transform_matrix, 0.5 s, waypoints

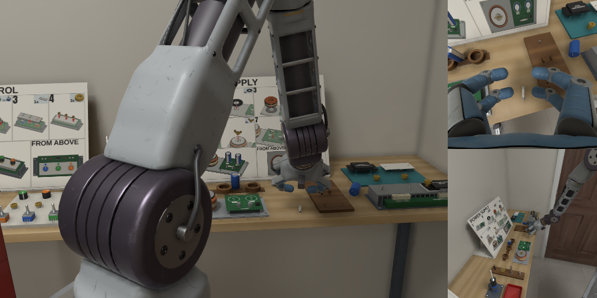R 894 35 63, 67 26 -70, 36 -93 0, 34, tips 18 -29 131, 18 22 131, -18 23 131, -18 -23 131. Base. Camera -15 -300 476, 81 49 -32, 51 -86 -2
matrix: 0.651 0.356 0.671 0.894 0.245 -0.935 0.258 0.035 0.718 -0.004 -0.696 0.063; gripper: 0.034; thumb: 0.018 -0.029 0.131; index: 0.018 0.022 0.131; middle: -0.018 0.023 0.131; ring: -0.018 -0.023 0.131
base: 0.000 0.000 0.000

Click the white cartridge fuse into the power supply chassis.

matrix: 0.656 0.355 0.666 0.895 0.245 -0.935 0.256 0.035 0.714 -0.005 -0.700 0.046; gripper: 0.020; thumb: 0.018 -0.019 0.130; index: 0.018 0.016 0.131; middle: -0.018 0.016 0.131; ring: -0.018 -0.016 0.131
